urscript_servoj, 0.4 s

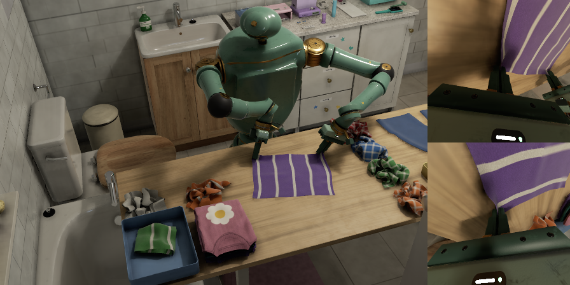R joints 111 10 -122 132 108 -110 83, 356 -124 23, 30 -37 -88, 91 -16 38, 2. L joints 83 56 -88 117 113 -69 68, 425 145 24, -8 -50 -86, -7 -86 50, 2. Torso joints 239. Base. Camera 1736 -584 1243, -77 16 -62, 26 96 -7
servoj([1.9297, 0.1832, -2.1219, 2.3046, 1.8809, -1.9267, 1.4482]) # right
rq_move(250) # right
servoj([1.4452, 0.9857, -1.5430, 2.0483, 1.9778, -1.2039, 1.1932]) # left
rq_move(250) # left
set_torso([0.239])
set_base([0.000, 0.000, 0.0000])

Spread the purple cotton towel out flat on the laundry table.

servoj([1.9212, 0.2377, -2.0780, 2.3259, 1.9014, -1.9277, 1.3986]) # right
rq_move(195) # right
servoj([1.4879, 0.9951, -1.5611, 2.0692, 1.9698, -1.2662, 1.2538]) # left
rq_move(199) # left
